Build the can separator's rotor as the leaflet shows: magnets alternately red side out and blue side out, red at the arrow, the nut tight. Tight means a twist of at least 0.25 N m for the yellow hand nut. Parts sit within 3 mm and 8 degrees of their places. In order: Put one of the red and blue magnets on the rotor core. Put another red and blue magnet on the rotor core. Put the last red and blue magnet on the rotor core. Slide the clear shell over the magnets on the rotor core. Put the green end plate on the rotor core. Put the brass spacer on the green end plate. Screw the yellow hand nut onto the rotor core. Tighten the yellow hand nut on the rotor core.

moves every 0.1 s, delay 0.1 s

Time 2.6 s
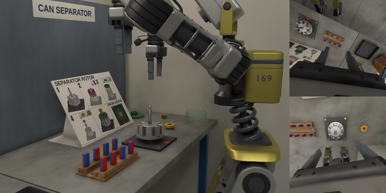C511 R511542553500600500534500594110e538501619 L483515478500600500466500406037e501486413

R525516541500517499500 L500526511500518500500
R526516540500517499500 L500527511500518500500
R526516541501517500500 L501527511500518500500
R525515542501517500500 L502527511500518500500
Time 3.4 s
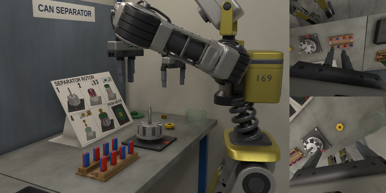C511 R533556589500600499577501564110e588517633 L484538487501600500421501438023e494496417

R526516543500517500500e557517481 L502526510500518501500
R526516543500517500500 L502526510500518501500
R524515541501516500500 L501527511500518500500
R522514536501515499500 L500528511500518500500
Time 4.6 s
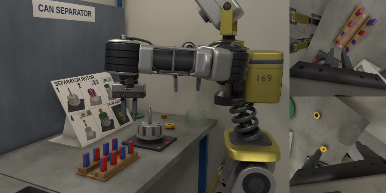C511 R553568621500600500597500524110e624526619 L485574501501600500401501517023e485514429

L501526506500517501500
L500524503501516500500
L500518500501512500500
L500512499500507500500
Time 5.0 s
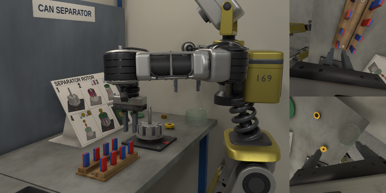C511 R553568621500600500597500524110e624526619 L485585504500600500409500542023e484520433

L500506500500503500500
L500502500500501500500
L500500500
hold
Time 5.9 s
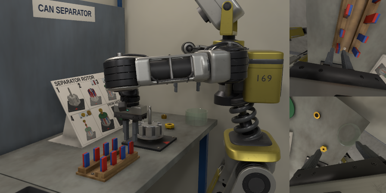C511 R553568621500600500597500524110e624526619 L486593504500600500412500547023e484524433

R500500500 L500510499
L500504500
L500501500
hold
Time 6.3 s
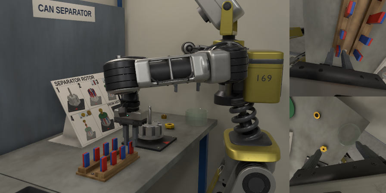C511 R553568621500600500597500524110e624526619 L486597503500600500412500547023e484525433

L500500500500500500476
hold
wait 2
L500499500
L500493500
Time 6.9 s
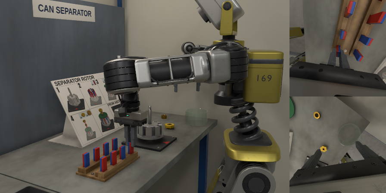C511 R553568621500600500597500524110e624526619 L486597503500600500412500547011e484525433

L500485500
L501474502
L505466507
L513468519
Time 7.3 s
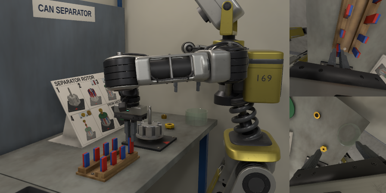C511 R553568621500600500597500524110e624526619 L486590504500600500412500547011e484522433

L521475532e494486532
L524479538e495487541
L524480539e497490541
L525482538e500491541
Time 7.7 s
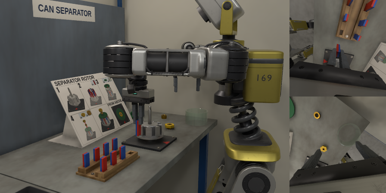C511 R553568621500600500597500524110e624526619 L494578516500600500412500547011e482516445

L525484539
L526489540
L526494540
L523503535
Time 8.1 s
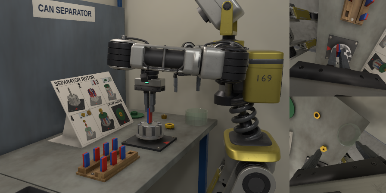C511 R553568621500600500597500524110e624526619 L505572533500600499412500547011e483513464

L518510528
L510515516
L504515505
L501509500
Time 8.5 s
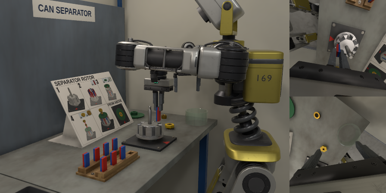C511 R553568621500600500597500524110e624526619 L513575545500600499412500547011e487515478

L500503499
hold
hold
L500501499
L500502499
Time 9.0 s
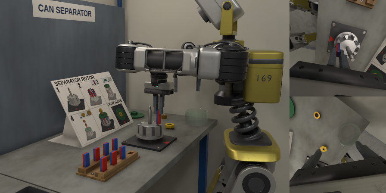C511 R553568621500600500597500524110e624526619 L513577545500600500412500547011e487516478

L500506499
L500511500
L499518500e500506501
L499522499e500507500
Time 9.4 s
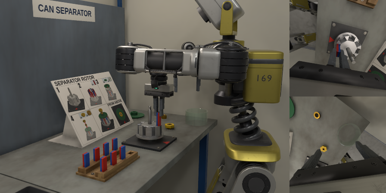C511 R553568621500600500597500524110e624526619 L513580545500600500412500547011e487518478

L500520499500501500500
L500515499
L500508499
hold
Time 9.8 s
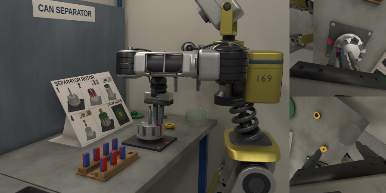C511 R553568621500600500597500524110e624526619 L513589544500600500412500548011e487522478

hold
L500501499500500500515
L500501499500500500513
hold
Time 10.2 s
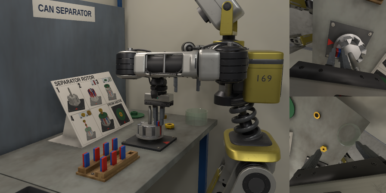C511 R553568621500600500597500524110e624526619 L513589544500600500412500548025e487522478

hold
L500496500
L499489500
L498481495
L496475487
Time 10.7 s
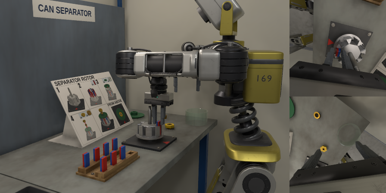C511 R553568621500600500597500524110e624526619 L513587544500600500412500548024e487521478

L487479480
L475490475
L465499472
L460501472499500500500
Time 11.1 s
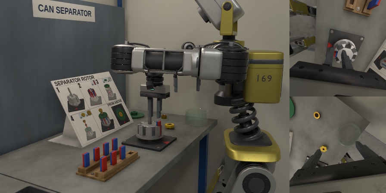C511 R553568621500600500597500525110e624526619 L507579536500600500412500548024e484517468

L458501472e496496465
L458501472
L458501472
L457501472
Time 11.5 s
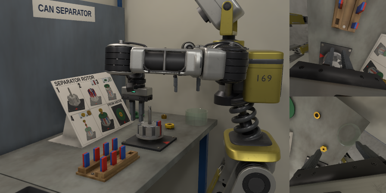C511 R553568621500600500597500524110e624526619 L489580524500600500412500548024e482516452

L461505475
L469514479
L480519487
L491519495
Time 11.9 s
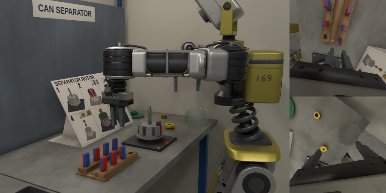C511 R553568621500600500597500524110e624526619 L472583513500600500412500548024e482518442

L498514499
L500506501
hold
hold
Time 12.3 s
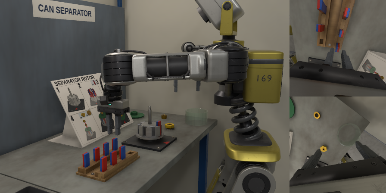C511 R553568621500600500597500524110e624526619 L470589512500600500412500548024e482522442

hold
hold
L501508501
L502516501
L502519501
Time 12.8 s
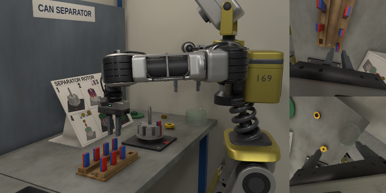C511 R553568621500600500597500524110e624526619 L470591512500600500412500548024e482522442

L501516501e500505503
L501511500
L499505500
hold
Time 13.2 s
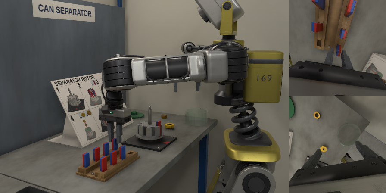C511 R553568621500600500597500525110e624526619 L471597512500600500412500548024e482525443

L500500500
L500499500500500500476
hold
L500500500
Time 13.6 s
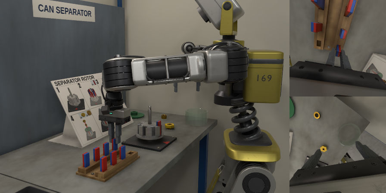C511 R553568621500600500597500525110e624526619 L471597512500600500412500548011e482525443

hold
L500499500
L500494500
L500485500
L501474503
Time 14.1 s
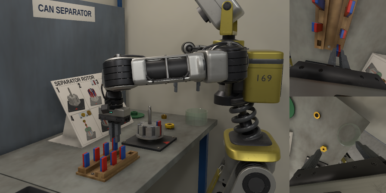C511 R553568621500600500597500524110e624526619 L471595512500600500412500548011e482525443

L504466508
L511468521
L518475533e499485528
Re500501500 L521480538
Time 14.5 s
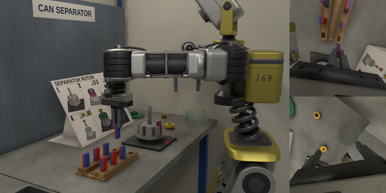C511 R553568621500600500597500524110e624526619 L474582518500600500412500548011e482519446

L522481539
L522482540
L523484540
L523487541
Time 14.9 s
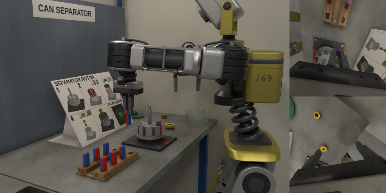C511 R553568621500600500597500524110e624526619 L484574536500600499412500548011e483514462

L523493542
L521503537
L517511528
L509515515
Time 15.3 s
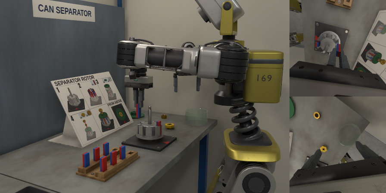C511 R553568621500600500597500524110e624526619 L493573553500600499412501548011e488514480

L502515504
L500510500
hold
hold
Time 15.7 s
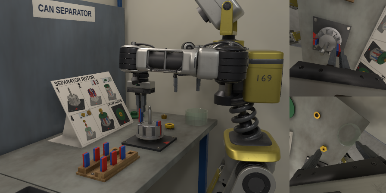C511 R553568621500600500597500525110e624526619 L495578555500600500412500548011e489517483

hold
hold
L500505499
L500511499
L500518500e500506501
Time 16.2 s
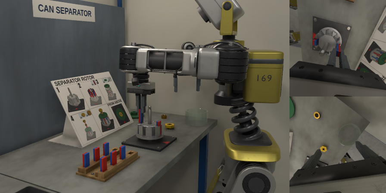C511 R553568621500600500597500524110e624526619 L495580555500600500412500548011e489518483

L500523500e501508501
L500521500
L501515500
L501507499
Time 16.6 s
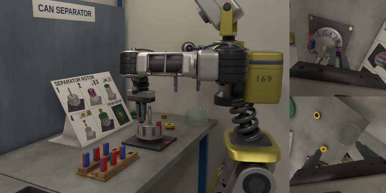C511 R553568621500600500597500524110e624526619 L495588555500600500412500548011e490522484

hold
L500501499
hold
L500500499500500500514
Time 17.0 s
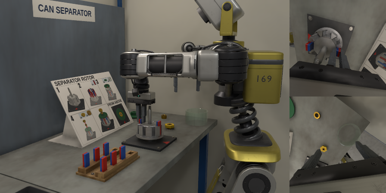C511 R553568621500600500597500524110e624526619 L495589555500600500412500548011e490523484

L500500499500500500513
L500500500
hold
L501498501
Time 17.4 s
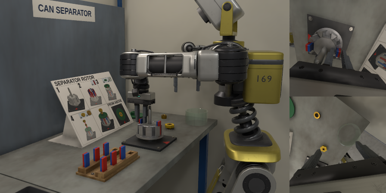C511 R553568621500600500597500524110e624526619 L495590555500600500412500548024e490523484

L501493501
L500486499
L498480491
L495477480
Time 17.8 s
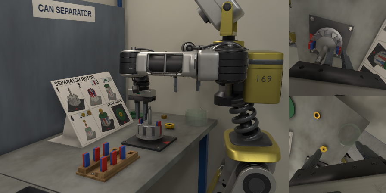C511 R553568621500600500597500524110e624526619 L495585554500600500412500548024e489521483

L492484466
L490494456e486493457
L488500453e489493456
Re500498500 L488501453
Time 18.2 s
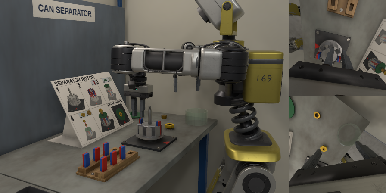C511 R553568621500600500597500524110e624526619 L491580539500600500412499548024e484517470

L488500453
L487499452
L488501451
L488501451
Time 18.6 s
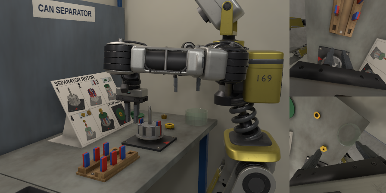C511 R553568621500600500597500524110e624525619 L486580518500600500412499548024e482515449

L488501450
L488503452
L490510460
L494518471
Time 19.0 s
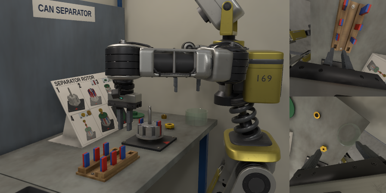C511 R553568621500600500597500524110e624525619 L481581497500600500412500548024e486516427

L497520485
L499517496
L499510500
hold
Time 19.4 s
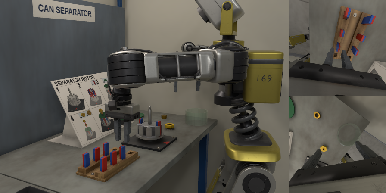C511 R553568621500600500597500524110e624525619 L479589491500600500412500548024e488520420

hold
hold
L500507501e499501503
L499515502e498502505
L499518501e499507503
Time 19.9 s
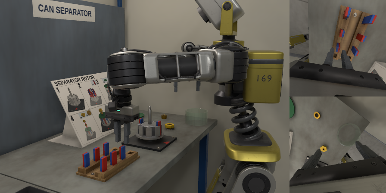C511 R553568621500600500597500524110e624525619 L479590491500600500412500548024e488520421

L499516501e499507503
L500510500e499504503
L500504500e500502500
Le500501501
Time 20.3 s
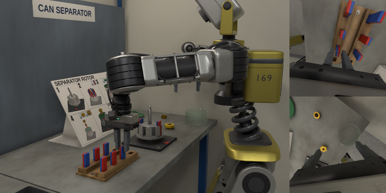C511 R553568621500600500597500525110e624526619 L479597491500600500412500548024e487523422

L500500500
hold
L500500500500500500476
L500500500
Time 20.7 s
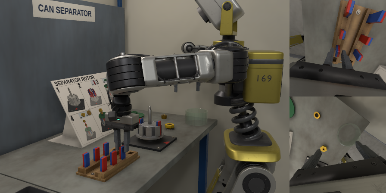C511 R553568621500600500597500525110e624525619 L479597492500600500412500548024e487523422

hold
hold
L500499500
L500493500
L500484501
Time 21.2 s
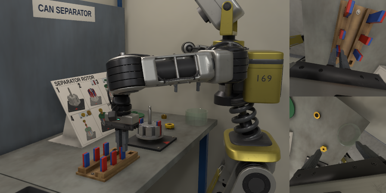C511 R553568621500600500597500524110e624525619 L479597492500600500412500548011e487523422

L502473504500499500500
L506467509500496499500
L515470521500492499500
L523478533500488500500
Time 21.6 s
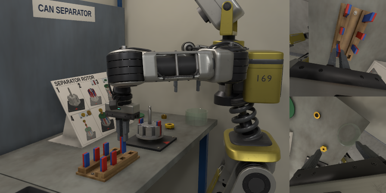C511 R553568621500600500597500524110e624525619 L480586493500600500411500545011e487518423

L526484539500485500500
L526485539500485500500e491491540
L526486539500485500500e494489543
L527487539500485500500
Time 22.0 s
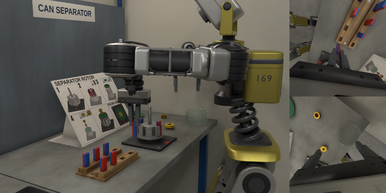C511 R553568621500600500597500524110e624525619 L491578509500600500404500526011e483515438

L527487539500485500500
L526487539500485500500
L527492539501485500500
L529495540501484500500
